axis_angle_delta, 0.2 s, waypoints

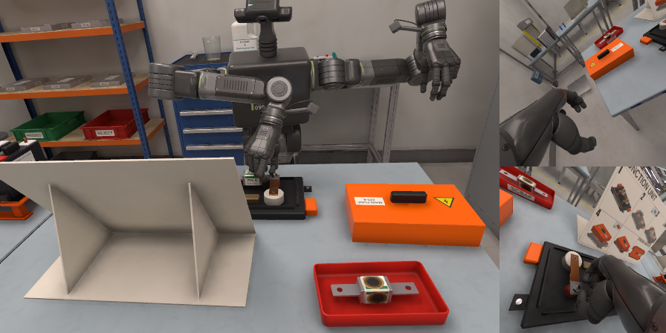R 515 -27 48, 0 0 -100, 87 -50 0, 6, tips 16 31 107, 18 62 108, 6 44 74, -10 40 66, -22 39 60. L 334 441 194, 0 0 -100, -100 0 0, 58, tips 15 -10 124, 24 -83 125, 7 -83 125, -10 -41 66, -21 -39 59. Base. Camera 1243 -34 467, -89 -5 -46, -1 100 -8

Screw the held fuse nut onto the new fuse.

right position: 0.4 1.4 0.0; rotation: -0.40 -0.84 -0.37 0.4; gripper: 0.5; thumb: 0.1 0.1 -0.1; index: -0.1 0.1 0.0; middle: 0.0 0.0 0.0; ring: 0.0 0.0 -0.1; little: 0.0 0.0 0.0
left position: -0.1 0.2 -0.1; rotation: -0.69 0.70 0.17 0.2; gripper: 5.9; thumb: 0.0 0.0 0.0; index: 0.0 0.0 0.0; middle: 0.0 0.0 0.0; ring: 0.0 0.0 0.0; little: 0.0 0.0 -0.1
base: 0.0 0.0 0.0
